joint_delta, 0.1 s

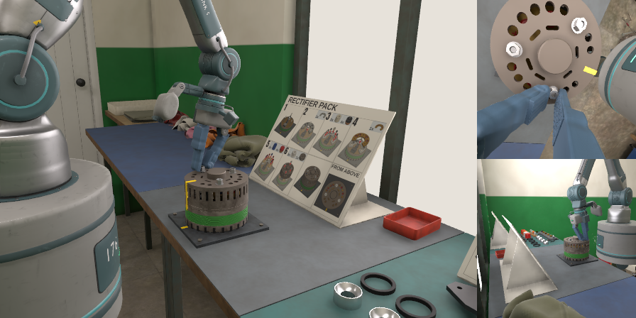R joints -39 31 122 4 42 -82, 325 252 134, -23 -12 -97, -86 -45 26, 12. Torso joints 255. Camera 328 -632 399, 10 96 -27, 99 -11 0

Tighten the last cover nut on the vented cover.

R513499503532495555497
